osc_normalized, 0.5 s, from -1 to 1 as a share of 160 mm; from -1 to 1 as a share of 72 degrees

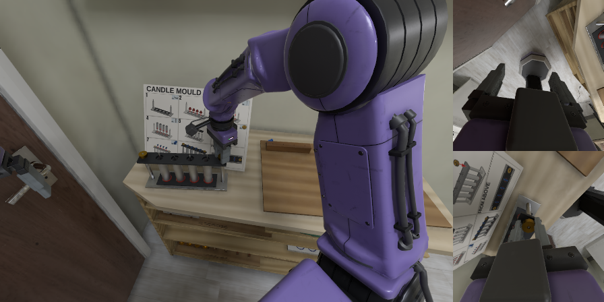R 488 -279 991, 0 1 -100, -100 1 0, 26. L 511 186 1106, 0 0 -100, 0 -100 0, 94. Base. Head -34 43. Camera 119 -46 1426, 60 -41 -69, -56 -83 0

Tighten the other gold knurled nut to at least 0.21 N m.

[-0.001, -0.004, 0.000, -0.003, -0.001, -0.682, 1.00, 0.000, 0.000, 0.000, 0.000, 0.000, 0.000, -1.00, 0.000, 0.000, 0.000, 0.000, 0.000]
